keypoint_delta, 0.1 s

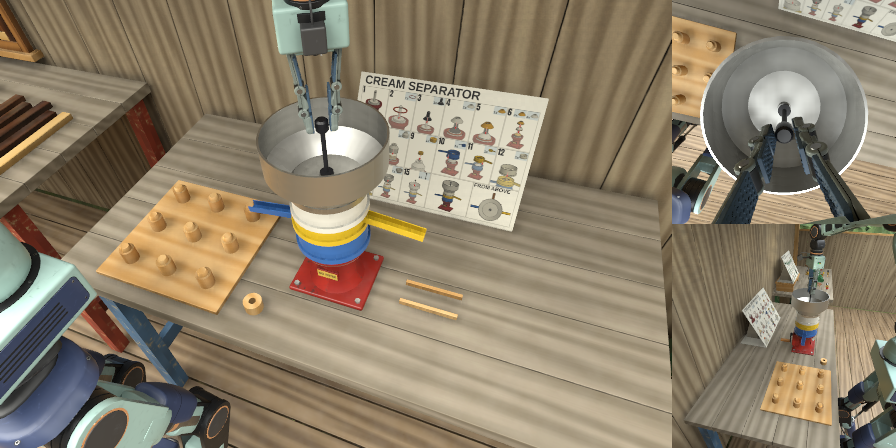R -52 414 612, 0 100 0, 99 0 12, 25. Base. Camera 815, -5 73 68, 100 7 0

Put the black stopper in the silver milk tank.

R500500500486500498514500502 B500500500
